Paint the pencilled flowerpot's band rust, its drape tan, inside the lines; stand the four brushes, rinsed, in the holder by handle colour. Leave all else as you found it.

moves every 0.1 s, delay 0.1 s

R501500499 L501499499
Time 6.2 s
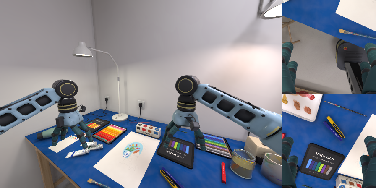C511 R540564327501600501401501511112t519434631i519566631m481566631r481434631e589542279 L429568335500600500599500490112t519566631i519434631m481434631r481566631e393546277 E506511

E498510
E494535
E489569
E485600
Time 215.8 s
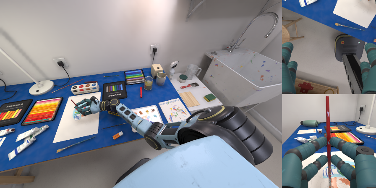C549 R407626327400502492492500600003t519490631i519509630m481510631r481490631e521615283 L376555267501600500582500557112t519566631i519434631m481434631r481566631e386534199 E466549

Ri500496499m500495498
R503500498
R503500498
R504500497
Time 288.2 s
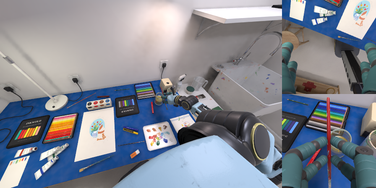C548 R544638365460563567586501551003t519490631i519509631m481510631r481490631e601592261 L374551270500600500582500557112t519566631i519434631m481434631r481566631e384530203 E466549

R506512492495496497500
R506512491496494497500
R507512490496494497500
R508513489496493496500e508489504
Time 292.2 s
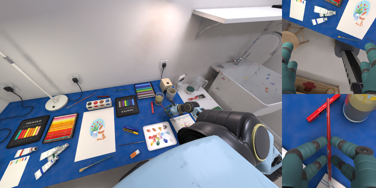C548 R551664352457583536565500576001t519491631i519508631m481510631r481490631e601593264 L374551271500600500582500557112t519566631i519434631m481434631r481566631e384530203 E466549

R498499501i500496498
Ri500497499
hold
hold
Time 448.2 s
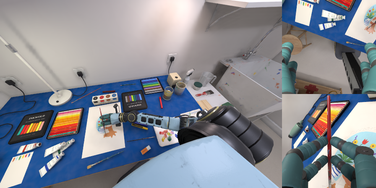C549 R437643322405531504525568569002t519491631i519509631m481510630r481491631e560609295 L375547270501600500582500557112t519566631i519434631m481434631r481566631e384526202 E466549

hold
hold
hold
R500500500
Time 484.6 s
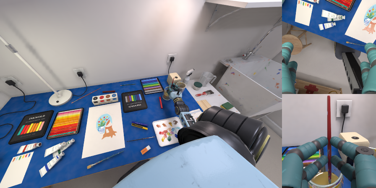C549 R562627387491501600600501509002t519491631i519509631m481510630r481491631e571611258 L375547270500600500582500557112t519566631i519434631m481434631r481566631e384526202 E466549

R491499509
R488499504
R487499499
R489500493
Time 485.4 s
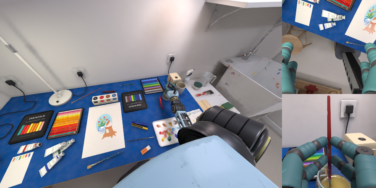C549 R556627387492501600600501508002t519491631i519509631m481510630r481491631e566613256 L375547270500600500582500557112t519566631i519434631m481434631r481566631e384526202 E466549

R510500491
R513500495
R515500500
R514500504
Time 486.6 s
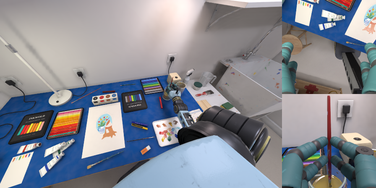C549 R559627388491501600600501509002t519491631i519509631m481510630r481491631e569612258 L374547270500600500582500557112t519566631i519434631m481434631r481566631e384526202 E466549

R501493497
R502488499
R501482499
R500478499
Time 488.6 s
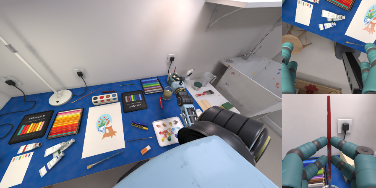C549 R559604387491501600600500509002t519491631i519509631m481510630r481491631e566613256 L375547270501600500582500557112t519566631i519434631m481434631r481566631e384526202 E466549

L517523524506519492500
L526533534509528488500
L536543543513536484500e495525518
L547551550518542480500
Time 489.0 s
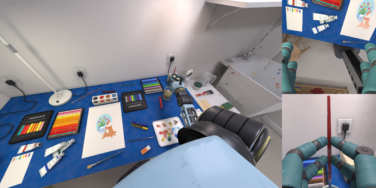C549 R559604387491501600600500509002t519491631i519509631m481510630r481491631e566613256 L381555279511599505593488536112t519566631i519434631m481434631r481566631e383531207 E466549

L557555553525546477500
L567557554532546474500e497549519
Re501500501 L574555551538543472500
L576550548544538470500e503564512
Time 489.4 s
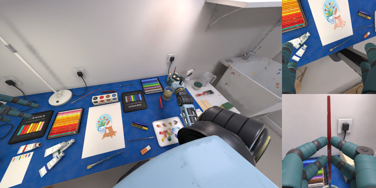C549 R559604387491501600600500509002t519491631i519509631m481510630r481491631e566613256 L400574297542589517590462479112t519566631i519434631m481434631r481566631e382545213 E466549

L573542543548530470500
L566536539551519471500
R500499499 L555531535551508474500
L540528530549497478500
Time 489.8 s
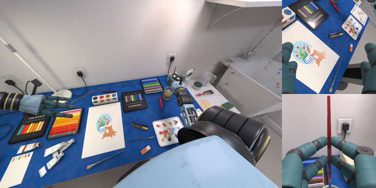C549 R559604387491501600600501509002t519491631i519509631m481510630r481491631e567612256 L425587312576554536561462430112t519566631i519434631m481434631r481566631e385566215 E466549

L526527525544489483500
L512528520537482488500
L502530515529478492500
L495531510522476496500e526541477
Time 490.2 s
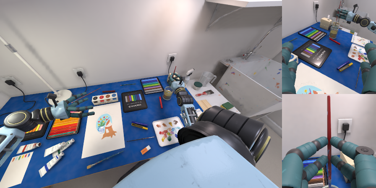C549 R559603387491501600600500509002t519491631i519509631m481510630r481491631e567612256 L434595322577516562564487424112t519566631i519434631m481434631r481566631e393585210 E466549

L491530505516477499500
L490526502511481500500
L492520500506486501500e514516486
L495513499503491501500
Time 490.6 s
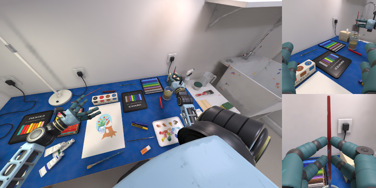C549 R558604387491501600600500509002t519491631i519509631m481510630r481491631e566612256 L430604324560501580580498440112t519566631i519434631m481434631r481566631e400595204 E466549

hold
L499502499
hold
hold
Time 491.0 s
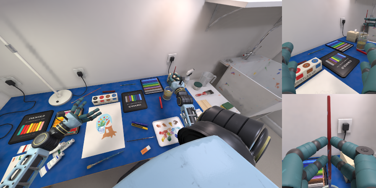C549 R558604387491501600600500509002t519491631i519509631m481510630r481491631e566613256 L429607324555500583583500445112t519566631i519434631m481434631r481566631e400596202 E466549

hold
hold
L501499498
hold
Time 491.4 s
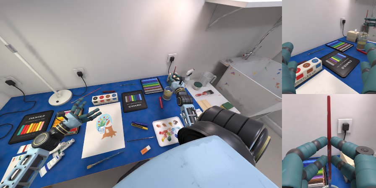C549 R558604387491501600600500509002t519491631i519509631m481510630r481491631e566613256 L429607324555500583583500445112t519566631i519434631m481434631r481566631e400596202 E466549

hold
hold
L500499499
B502505500
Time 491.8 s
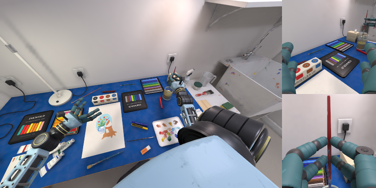C549 R558604387491501600600500509002t519491631i519509631m481510630r481491631e566613256 L429607324555500583583500445112t519566631i519434631m481434631r481566631e400596202 E466549

B507516500
B513530500
B519542500
B522551501
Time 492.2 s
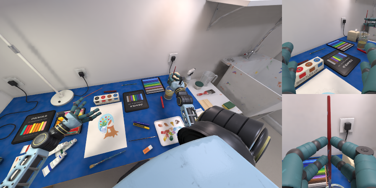C549 R553604386491501600600501509002t519491631i519509631m481510630r481491631e557613254 L423606323555501583583500445112t519566631i519434631m481434631r481566631e391596200 E466549

B524556501
B525557500
B524555500
B521549500
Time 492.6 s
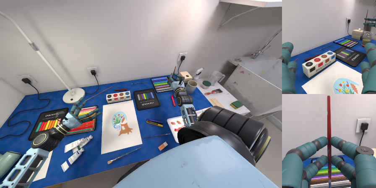C549 R551605384492501600600500508002t519491631i519509631m481510630r481491631e555614253 L421608322556500583583499444112t519566631i519434631m481434631r481566631e389598200 E466549

B517539501
B512527500
B506513500
hold
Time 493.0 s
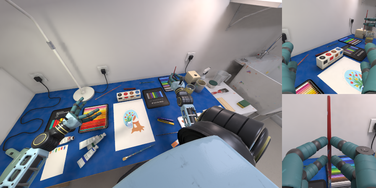C549 R559610387492501600600500508002t519491631i519509631m481510630r481491631e566619256 L429614325556500583583499444112t519566631i519434631m481434631r481566631e400603203 E466549

hold
hold
hold
hold
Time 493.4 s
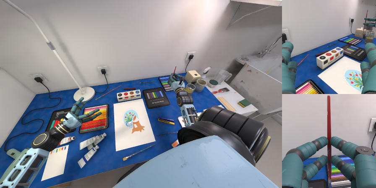C549 R562606388491501600600501509002t519491631i519509631m481510630r481491631e570614257 L433608324555501584584500445112t519566631i519434631m481434631r481566631e405598201 E466549

hold
hold
hold
hold
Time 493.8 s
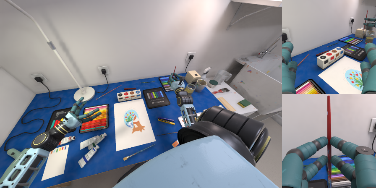C549 R560611387492501600600500508002t519491631i519509631m481510630r481491631e567619256 L430613325556500583583500444112t519566631i519434631m481434631r481566631e401603203 E466549

hold
R500499499500500499500
R501499499500499498500
R501500499500499496500
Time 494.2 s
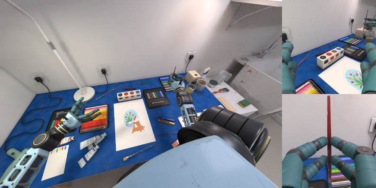C549 R560611387492501600600500508002t519491631i519509631m481510630r481491631e567619256 L430613325556500583583500444112t519566631i519434631m481434631r481566631e400603203 E466549

R501500499501498494500
R500500499501497492500
R500499499501497491500
R499499500501497491500
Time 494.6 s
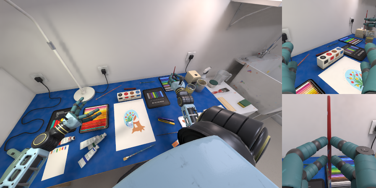C549 R560611387490501599599493510002t519491631i519509631m481510630r481491631e571618256 L430613325556500583583500444112t519566631i519434631m481434631r481566631e400603203 E466549

R499500500501497490500
R499500500501496490500
R499500499502496490500
R499500499502496490500
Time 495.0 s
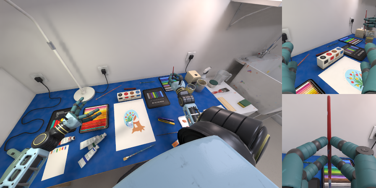C549 R559611387486501599597481514002t519491631i519509631m481510630r481491631e576616257 L430613325556500583583500444112t519566631i519434631m481434631r481566631e400603203 E466549

R499500498502497490500
R498499498502497490500
R497498498502497490500
R497499499502497490500
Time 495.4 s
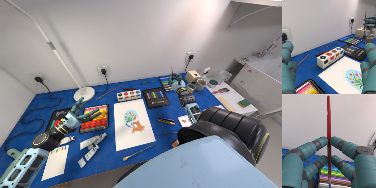C549 R559611387482501598594470517002t519491631i519509631m481510630r481491631e580614257 L430613325556500583583500444112t519566631i519434631m481434631r481566631e400603203 E466549

R497499499502497490500
R497500499502497490500
R497500499502497490500
R497499499502498490500
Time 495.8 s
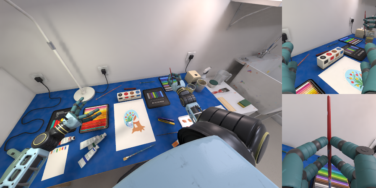C549 R557611387479501598589459519002t519491631i519509631m481510630r481491631e584612258 L430613325556500583583500444112t519566631i519434631m481434631r481566631e400603203 E466549

R497499499502498490500
R497499499502498490500
R496499499503497490500
R496499498503497490500
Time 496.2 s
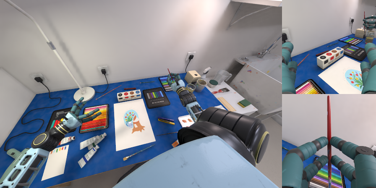C549 R556611387477501597583448520002t519491631i519509631m481510630r481491631e586611259 L430613325556500583583500444112t519566631i519434631m481434631r481566631e400603203 E466549

R496499498503498490500
R496499498503498491500
R496498499503498491500
R495499499503498490500
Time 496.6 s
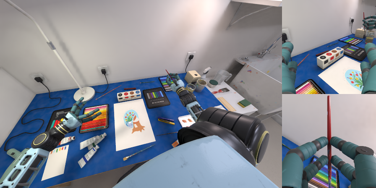C549 R555611387474501597576438521002t519491631i519509631m481510630r481491631e587610259 L430613325556500583583500444112t519566631i519434631m481434631r481566631e400603203 E466549

R495499500502498490500
R494500499502498490500
R494499499503498490500
R493499498503498490500
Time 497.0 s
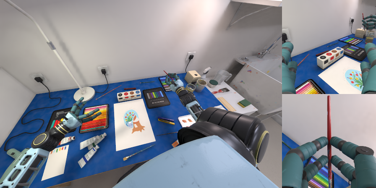C549 R553611387472501596568429520002t519491631i519509631m481510630r481491631e588609260 L430613325556500583583500444112t519566631i519434631m481434631r481566631e400603203 E466549

R493499498503498491500
R493499499503498491500
R493499499503498491500
R493499499504499490500
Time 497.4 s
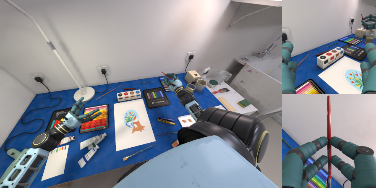C549 R550611387470501596559422519002t519491631i519509631m481510630r481491631e589609261 L430613325556500583583500444112t519566631i519434631m481434631r481566631e400603203 E466549

R494500498503499490500
R493500498503499490500
R493500498503498491500
R492500498504498491500
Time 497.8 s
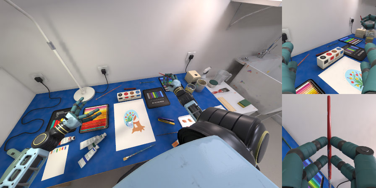C549 R548611387469501595549415517002t519491631i519509631m481510630r481491631e588609261 L430613325556500583583500444112t519566631i519434631m481434631r481566631e400603203 E466549

R492500498504498491500
R492500498504499490500
R492500498503499490500
R492499498503499490500
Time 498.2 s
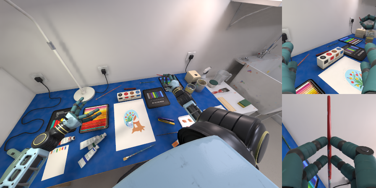C549 R545611386468501595539409514002t519491631i519509631m481510630r481491631e588610262 L430613325556500583583500444112t519566631i519434631m481434631r481566631e400603203 E466549

R491499499503499491500
R492499499504499491500
R492500499504499491500
R492500499504499490500
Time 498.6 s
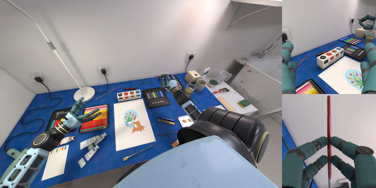C549 R542611386467501594529405511002t519491631i519509631m481510630r481491631e587610263 L430613325556500583583500444112t519566631i519434631m481434631r481566631e400603203 E466549

R492500498503499490500
R492500498503499490500
R492501498503499491500
R491500499504499491500
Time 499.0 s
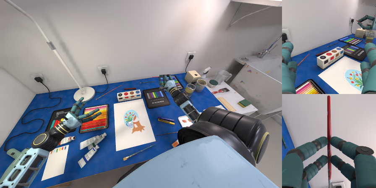C549 R540612386466501594517402507002t519491631i519509631m481510630r481491631e587611263 L430613325556500583583500444112t519566631i519434631m481434631r481566631e400603203 E466549

R491500499504499491500
R491500498504499490500
R491500498504499490500
R490500498504499491500
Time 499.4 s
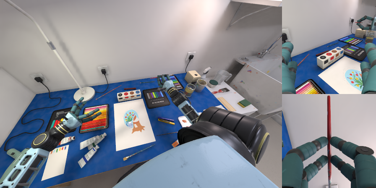C549 R537612386465501594507400503002t519491631i519509631m481510630r481491631e586611264 L430613325556500583583500444112t519566631i519434631m481434631r481566631e400603203 E466549

R490500499504500491500
R490500499504500491500
R491499499504500490500
R491499498503499491500
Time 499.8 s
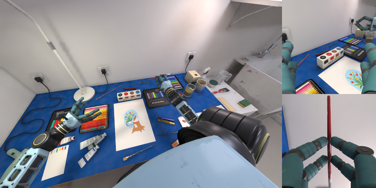C549 R533612386465500594496400499002t519491631i519509631m481510630r481491631e584613264 L430613325556500583583500444112t519566631i519434631m481434631r481566631e400603203 E466549

R491499498503499491500
hold
hold
R499499499501500499500
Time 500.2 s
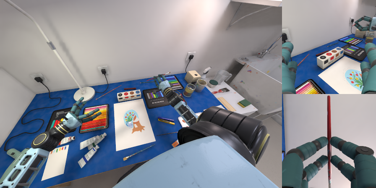C549 R531612386464501593487401495002t519491631i519509631m481510630r481491631e584613265 L430613325556500583583500444112t519566631i519434631m481434631r481566631e400603203 E466549

R500499499
hold
hold
R497500499501500497500
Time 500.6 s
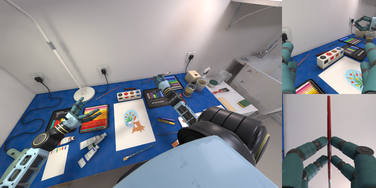C549 R530612386464500593486401495002t519491631i519509631m481510630r481491631e583613265 L430613325556500583583500444112t519566631i519434631m481434631r481566631e400603203 E466549

R494500499502500494500
R491500499504500491500
R490501499504500491500
R490500499504500491500
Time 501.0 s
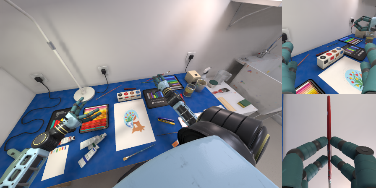C549 R528613386464500593479402492002t519491631i519509631m481510630r481491631e582614266 L430613325556500583583500444112t519566631i519434631m481434631r481566631e400603203 E466549

R490500498504499491500
R490499498504499490500
R490500498504499490500
R489500498504500491500
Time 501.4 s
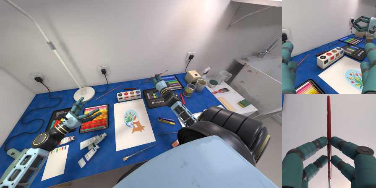C549 R525613386464500593469406488002t519491631i519509631m481510630r481491631e581614267 L430613325556500583583500444112t519566631i519434631m481434631r481566631e400603203 E466549

R488501498504500491500
R488500498503500491500
R488500498504500491500e500500507
R489499499504500491500e500500507
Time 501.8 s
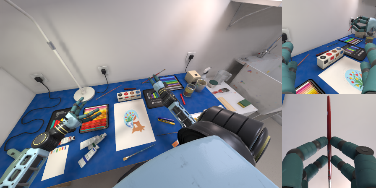C549 R521613385464500593459410484002t519491631i519509631m481510630r481491631e579615268 L430613325556500583583500444112t519566631i519434631m481434631r481566631e400603203 E466549

R489500499504500491500
R490500499504499490500
R489500498504499490500
R490500498504500491500
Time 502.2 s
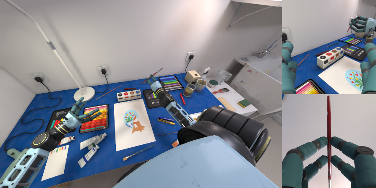C549 R517613385463500593449416480002t519491631i519509631m481510630r481491631e579615270 L430613325556500583583500444112t519566631i519434631m481434631r481566631e400603203 E466549

R489500498503500491500
R489500498503500491500
R490500498504500490500
R489501498504500491500
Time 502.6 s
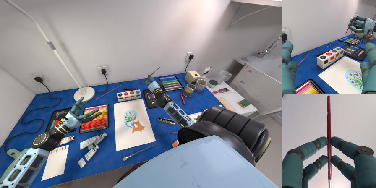C549 R514614385463500593440423477002t519491631i519509631m481510630r481491631e578616272 L430613325556500583583500444112t519566631i519434631m481434631r481566631e400603203 E466549

R489501498504500491500
R488500497504500491500
R488500497504500490500
R487500497504500490500
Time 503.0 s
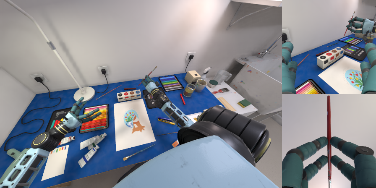C549 R510614385464499593433431473002t519491631i519509631m481510630r481491631e577616273 L430613325556500583583500444112t519566631i519434631m481434631r481566631e400603203 E466549

R486501498504501490500
R485501497504501490500
R484501497504502490500
R483502496503502489500
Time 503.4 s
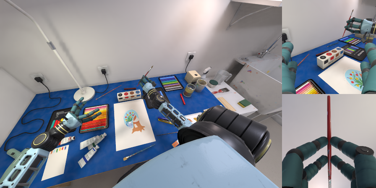C549 R505615384465499594425441471002t519491631i519509631m481510630r481491631e574617275 L430613325556500583583500444112t519566631i519434631m481434631r481566631e400603203 E466549

R483502496503502489500
R482502496503502489500
R481502497504502489500
R480502496504502489500
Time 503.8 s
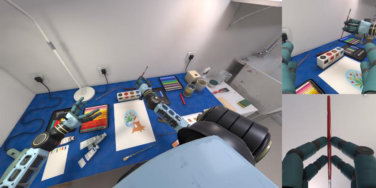C549 R499615383467500594417452471002t519491631i519509631m481510630r481491631e571618277 L430613325556500583583500444112t519566631i519434631m481434631r481566631e400603203 E466549

R480503496503503489500
R481504496503503490500
R481504497503503490500
R481504497503502490500
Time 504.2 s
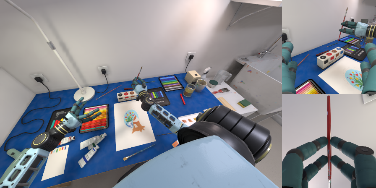C549 R492617382470500596411464473002t519491631i519509631m481510630r481491631e565620279 L430613325556500583583500444112t519566631i519434631m481434631r481566631e400603203 E466549

R481504497502502490500
R481504497502502490500
R481506497502502490500
R482506498502502491500
